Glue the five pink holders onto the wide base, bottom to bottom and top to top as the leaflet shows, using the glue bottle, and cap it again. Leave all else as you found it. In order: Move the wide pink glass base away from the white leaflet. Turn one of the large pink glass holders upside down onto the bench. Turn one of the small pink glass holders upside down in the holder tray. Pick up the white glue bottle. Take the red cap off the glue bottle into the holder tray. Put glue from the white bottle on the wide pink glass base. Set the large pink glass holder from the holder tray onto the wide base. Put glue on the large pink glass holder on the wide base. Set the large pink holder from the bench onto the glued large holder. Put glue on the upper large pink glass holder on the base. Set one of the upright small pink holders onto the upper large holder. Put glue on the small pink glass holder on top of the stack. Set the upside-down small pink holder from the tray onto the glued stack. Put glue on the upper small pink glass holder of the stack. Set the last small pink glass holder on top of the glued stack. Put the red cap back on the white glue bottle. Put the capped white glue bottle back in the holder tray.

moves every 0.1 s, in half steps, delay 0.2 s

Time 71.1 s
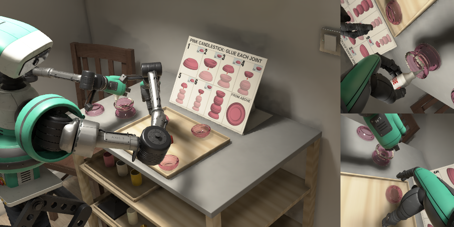C530 R457715644499600500479500598096t515488623i524604625m506606625r490540566l479539559e467694542 L423715683492547588404474505026t515476624i524435625m507436625r490457556l478458551e331684684

L503500535
L510498534
L515498531e503490501
L521498525
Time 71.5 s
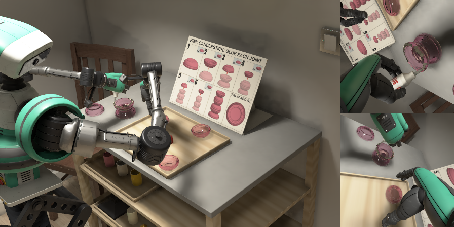C530 R457715644499600500479500598096t515488623i524604625m506606625r490540566l479539559e467694542 L422715691492547588404474505026t515476624i524435625m507436625r490457556l478458551e327683685

L525500520
L529500516
L532498512
L532500505
